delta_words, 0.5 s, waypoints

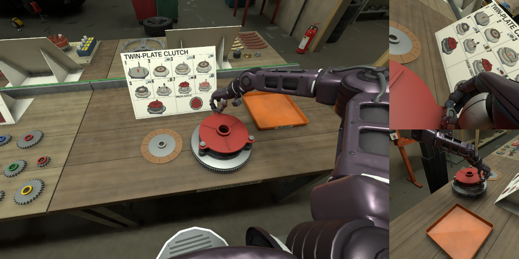R 96 469 474, 1 100 0, -82 1 58, 11, tips 13 28 104, 20 51 105, 5 53 105, -8 36 47, -18 35 43. Base. Head -13 52. Camera 1447, 0 79 62, 100 0 0

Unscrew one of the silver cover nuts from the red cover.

R up 1 away 2 ccw 47 close 11t498508497i499498499m500497499r500500500l500500500 B500500499
